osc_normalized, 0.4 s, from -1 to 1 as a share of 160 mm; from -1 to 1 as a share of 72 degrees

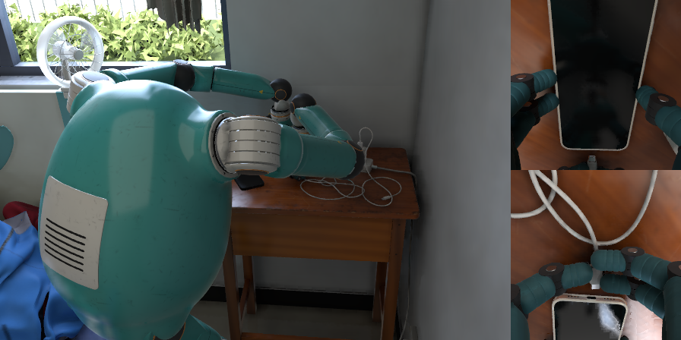R 539 -59 752, -1 2 -100, -95 30 2, 2, tips 0 -11 130, 12 5 129, -12 10 131. L 587 43 763, 0 0 -100, 89 -45 0, 68, tips 0 44 145, 12 -41 147, -12 -41 147. Base. Camera -654 -791 1585, 69 53 -50, 58 -81 -5

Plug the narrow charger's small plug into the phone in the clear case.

[0.019, 0.038, -0.011, 0.020, 0.023, -0.083, 1.00, 0.000, 0.000, 0.000, 0.000, 0.000, 0.000, 0.000, 0.000, 0.000, 0.000, 0.000, 0.000, 0.000, 0.000, 0.000, 0.16, 0.000, 0.000, 0.000, 0.000, 0.000, 0.000, 0.000, 0.000, 0.000, 0.000, 0.000, 0.000]
